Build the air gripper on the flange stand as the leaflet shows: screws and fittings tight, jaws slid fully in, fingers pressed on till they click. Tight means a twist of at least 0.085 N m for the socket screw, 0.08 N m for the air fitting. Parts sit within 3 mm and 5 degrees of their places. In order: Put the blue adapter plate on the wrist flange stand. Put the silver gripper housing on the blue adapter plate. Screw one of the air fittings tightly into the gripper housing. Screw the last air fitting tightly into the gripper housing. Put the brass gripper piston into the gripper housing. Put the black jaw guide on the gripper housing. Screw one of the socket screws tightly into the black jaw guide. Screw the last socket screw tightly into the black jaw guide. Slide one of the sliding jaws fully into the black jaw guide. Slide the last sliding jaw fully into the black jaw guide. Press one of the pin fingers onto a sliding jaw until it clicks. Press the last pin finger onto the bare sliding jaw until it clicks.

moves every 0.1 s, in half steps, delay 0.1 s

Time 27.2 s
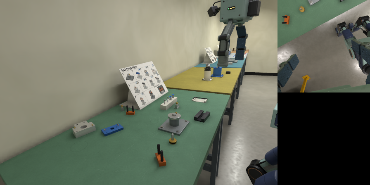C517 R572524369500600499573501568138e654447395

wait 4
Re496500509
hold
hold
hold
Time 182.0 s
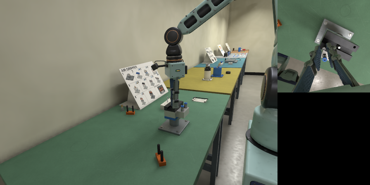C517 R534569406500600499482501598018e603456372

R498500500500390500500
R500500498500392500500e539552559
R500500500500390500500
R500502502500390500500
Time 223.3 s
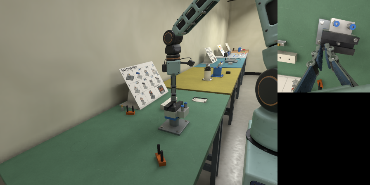C517 R536569425500600501474501404009e584453367

R498500500500522500514
R498500500500502500509
hold
hold
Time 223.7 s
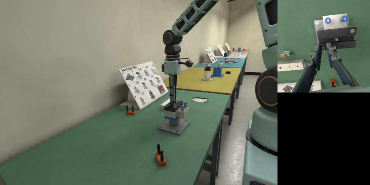C517 R535569425500600501456501410018e583453367

hold
hold
R502500500500454500500
R502500500500406500500
R502500500500390500500
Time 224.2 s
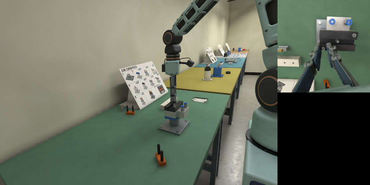C517 R536569425500600501479501402018e583453367

R502500500500388500500e522506514
R500500500500388500500
R500500500500390500500
R498500500500390500500e523510519
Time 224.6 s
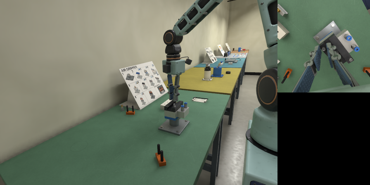C517 R537569425499600501559501419018e587454370

R500502500500388500500
R502502502500390500500e528512522
R500500500500390500500
R500500500500390500500e531516527
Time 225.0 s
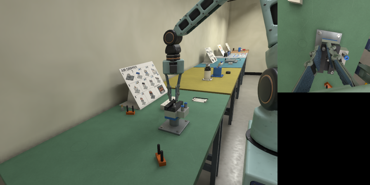C517 R538569425499600500600501491018e593456374

R500500498500388500500
R500500500500390500500e537524530
R500500500500390498500
R500500500500390500500e538532536
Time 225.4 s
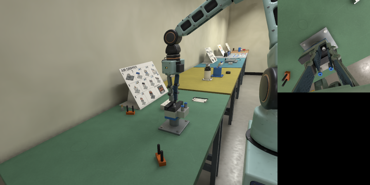C517 R538569426500600499573501569018e600460379

R500500500500390500500
R500500502500390500500e537538540
R498502500500390500500
R500502500500390500500e533546539
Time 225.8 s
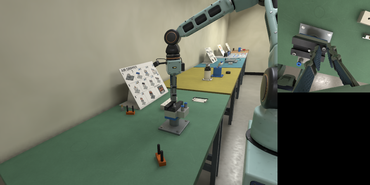C517 R537569427500600499497501600018e609467387

R502500500500390498500
R502500500500390500500
R500500500500388500500e528550536
R500500500500390500500
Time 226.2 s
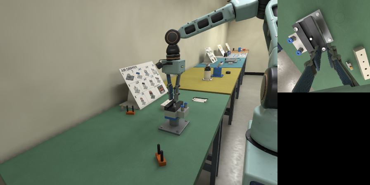C517 R536569427501600500423501564018e616477395

R500500500500396500500
R500500500500436498500
R500500500500478498482
hold
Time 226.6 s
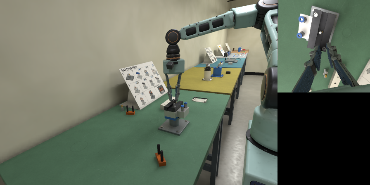C517 R536569427501600501400501509018e620485400

hold
hold
hold
hold
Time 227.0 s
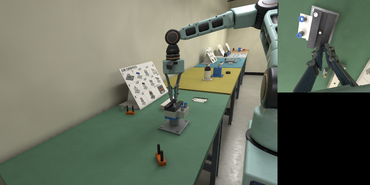C517 R536569427501600501400501509009e619485400

hold
hold
R500500498500546500500e496486491
R500500498500594500500
R500500498500610500500
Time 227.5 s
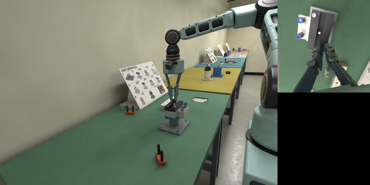C517 R536569427501600500403501523008e619484400

R500500498500610500500e478454467
R500500498500612500500
R500500498500610500500
R500500498500610500500e466456465
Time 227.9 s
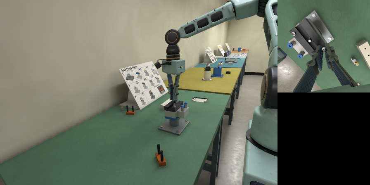C517 R537569427501600499452501588008e614474392

R500500498500610500500
R499502496500610500500e462462464
R499502496500610498500
R499502496498612500500e459470468
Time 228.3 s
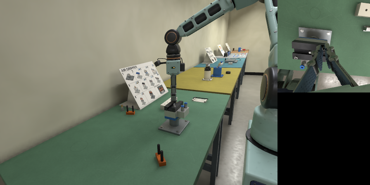C517 R538569427500600499524501597008e607464384

R499502496500612500500
R498502498500610500500e463478472
R498502498498610500500
R498502500498608500500
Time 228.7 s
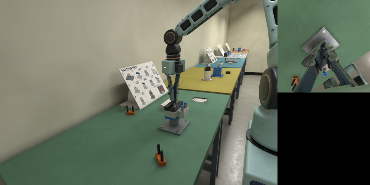C517 R538569426499600500589501545008e598458377

R498502500500610500500e469488480
R498502500500612498500
R498502500500612500500
R498502500500610500500e476492485
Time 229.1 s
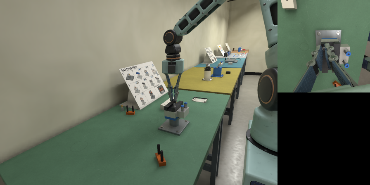C517 R537569425499600500589501454008e591455372

R498502500500610500500
R498502500500610500500
R498504500500610500500e483498491
R498504500500612500500
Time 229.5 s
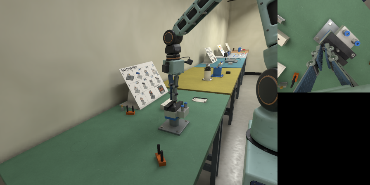C517 R536569425499600501525501403008e586453369

R498504500500602500500
R498504500500564500500
R498504500500524500514
R498504498500502500509
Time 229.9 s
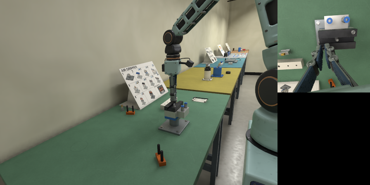C517 R535569425500600501457501410008e582453367

hold
hold
R500502500
hold
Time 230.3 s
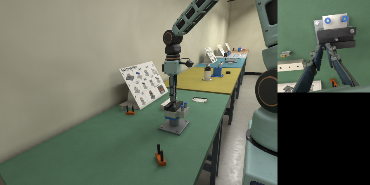C517 R535569425500600501455501411017e582453366

hold
hold
R500502500500452500500
R500502500500406500500e515504515
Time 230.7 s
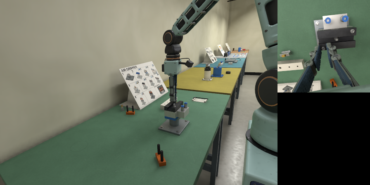C517 R535569425500600501456501410018e582453366

R502502500500390498500
R502502500500390498500
R500502500500388500500e522508514
R502500500500386500500
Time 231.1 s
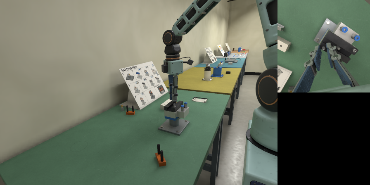C517 R536569425500600501520501402018e585453369

R504500501500388500500
R500502500500390500500e529510520
R500502500500390500500
R502502502500390500500
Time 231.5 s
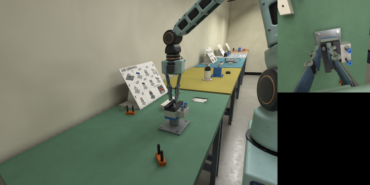C517 R537569425499600500592501461018e591455372

R500502500500390500500e533518527
R498502500500388500500
R500502500498388500500
R500502500500390498500e538526534
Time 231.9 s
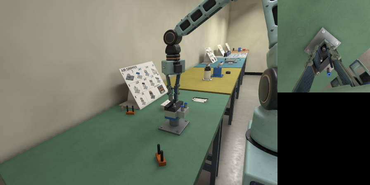C517 R538569426499600500590501543018e598458377

R500502500500388500500
R502502498500390500500
R500502500500388500500e537538538
R500502500500388500500
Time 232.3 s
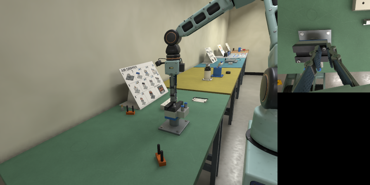C517 R538569426500600499528501596018e607464384

R500502502500388500500e535546541
R500502500500390500500
R500502502500392500500e528548536
R502502502500388500500
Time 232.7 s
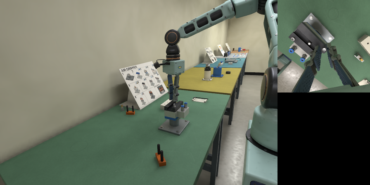C517 R536569427500600500447501585018e614474393

R500502502500388500500e524552535
R500502500500396500500
R500502500500436500500
R500502502500478500482
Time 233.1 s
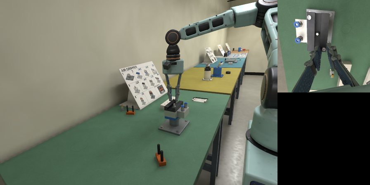C517 R536569427500600500402500519018e620485400

hold
hold
hold
hold
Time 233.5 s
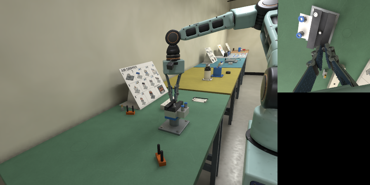C517 R536569427501600500400501509009e620486401

hold
hold
hold
R500500498500546500500
R500500498500594500500e485460475
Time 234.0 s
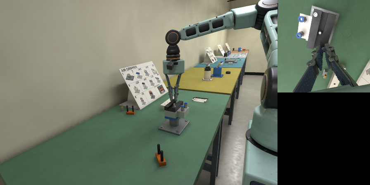C517 R536569427501600500400501509008e620486401

R500500498500610500500
R501500496500610500500e476454469
R498500498500612500500
R498500498500610500500
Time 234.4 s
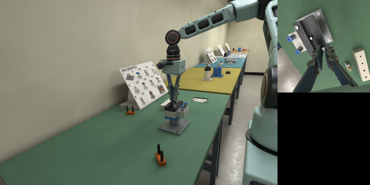C517 R537569427500600500435500576008e616476394

R498500498500610500500e464458464
R500500498500612500500
R498500498500610500500
R498500498500612500500e460466466
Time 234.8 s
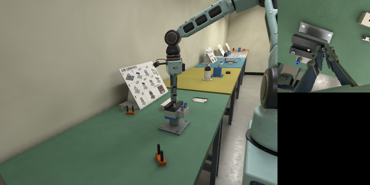C517 R538569427500600499514501599008e608466386

R498500498500612500500
R498500500500610500500
R498502500500610500500e465478473
R498502498500612500500
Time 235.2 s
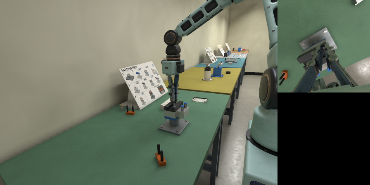C517 R538569426500600499583501556008e599459378

R496500497500610500500
R496500497500610500500e471488480
R496500497500612500500
R496500499500610500500
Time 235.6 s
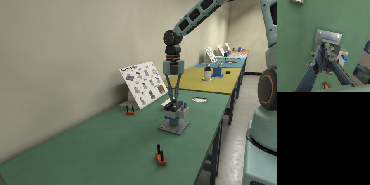C517 R538569425499600500597501474008e592456373

R496500499500610500500
R498500500500612500500e482494488
R498500500500610500500
R498500500500612500500
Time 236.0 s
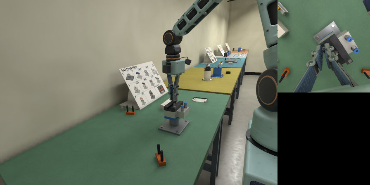C517 R536569425499600501545501411008e587454370

R498500500500612500500
R500500498500602500500e489498494
R500500498500562500500
R498500498500522500514
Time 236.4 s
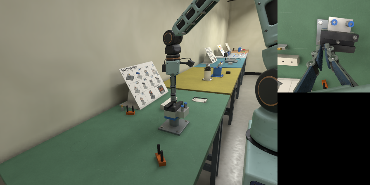C517 R535569425500600501465501406008e583453367

R498500498500504500510
hold
hold
hold
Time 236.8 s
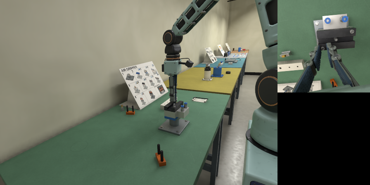C517 R535569425500600501455501411018e583453367

hold
R502502500500452500500
R502502500500404500500
R502502500500390498500
R502502502500390498500e519506516
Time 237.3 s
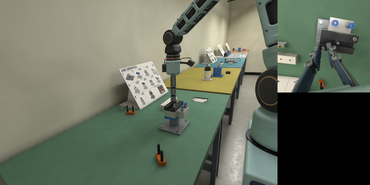C517 R536569425499600501490501401018e584453367

R502502502500390500500
R504500501500388500500
R502500500500388500500e526508515
R500500500500388500500
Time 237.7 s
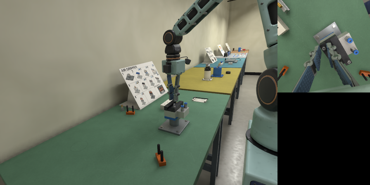C517 R537569425499600501567501426018e588454370

R500500502500390500500
R500500500500388500500e530514524
R500500500500388500500
R502500502500390500500e535520527
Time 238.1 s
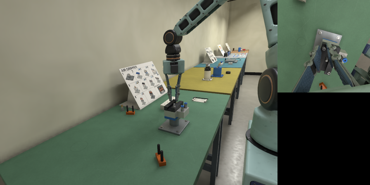C517 R538569425499600500600501502018e594456374

R500500500500390500500
R500502500500392500500e538526534
R498502500500388500500
R500502500500390500500e537536538
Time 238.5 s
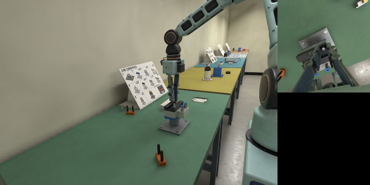C517 R538569426499600500565501576018e602461381

R500502500500390498500
R500502500500388500500e537542540
R500502500500390500500
R502502500500388500500e533546537
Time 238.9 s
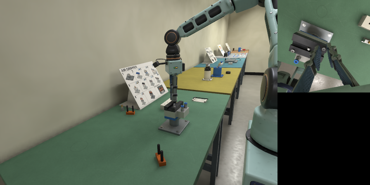C517 R537569427500600499486501599018e611469389

R500502500500390500500
R500502500500390500500e526550536
R500502500500390500500
R500502500500398500500
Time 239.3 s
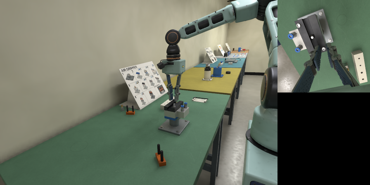C517 R536569427501600500416501555018e618479396

R500500500500436500500e511530518
R498500500500478500482
hold
hold
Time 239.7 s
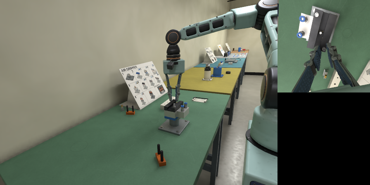C517 R536569427501600500400501509018e620486401

hold
hold
hold
hold
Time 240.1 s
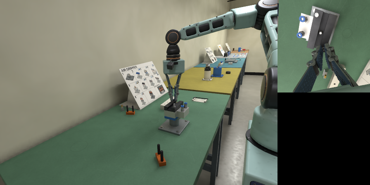C517 R536569427501600500400501509008e620486401

hold
R500500500500548500500
R500500502500594500500e483458474
R500502502500610500500
R500502500500610500500e476454469
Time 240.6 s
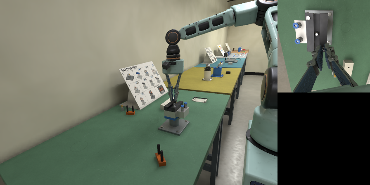C517 R536569427501600500410501543008e618481398

R500502500500612498500
R500502500500612498500
R500502500500612498500e464458464
R500502500500610498500
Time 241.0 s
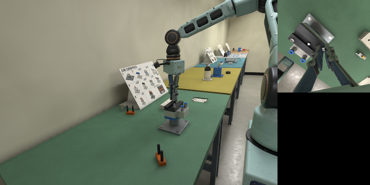C517 R537569427500600499473501596008e612470390

R500502500500612500500
R500502500500612500500e462466466
R500502500500610498500
R500502500500610498500
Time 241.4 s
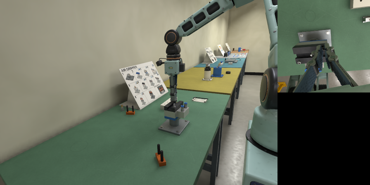C517 R538569427499600499553501585008e604462382

R500502500500610498500e463478470
R500502500500612500500
R500502500500610500500e470484476
R500502498500610498500
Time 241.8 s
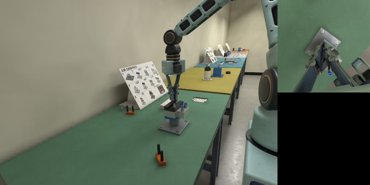C517 R538569425499600499599501516008e595457375

R500502498500610500500
R500502500500612500500e477490483
R500502500500614500500
R500504502500610500500
